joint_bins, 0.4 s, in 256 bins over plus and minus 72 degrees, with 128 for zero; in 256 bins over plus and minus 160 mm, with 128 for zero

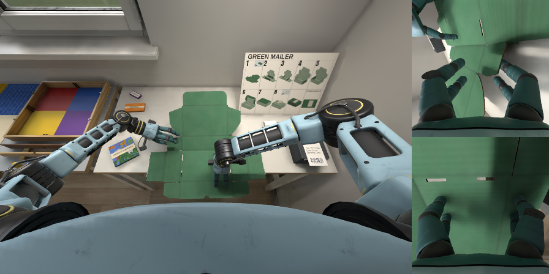R joints 69 24 -120 106 -123 61 96, 307 -61 794, 1 0 -100, -100 0 -1, 112, tips 19 -66 131, 19 66 131, -19 66 132, -19 -66 131. L joints 27 45 -51 75 -70 62 73, 441 158 840, -3 -79 -62, 22 60 -77, 52, tips 19 34 131, 19 -34 131, -19 -34 131, -19 33 131. Torso joints 791. Base. Head 0 62. Camera 117 2 1472, 47 0 -88, 0 -100 0

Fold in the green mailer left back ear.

128 128 128 127 128 128 128 254 128 128 128 128 128 128 128 128 128 128 127 128 141 130 109 162 70 133 201 118 128 128 128 128 128 128 128 128 128 128 128 128 129 128 128 128 128 128
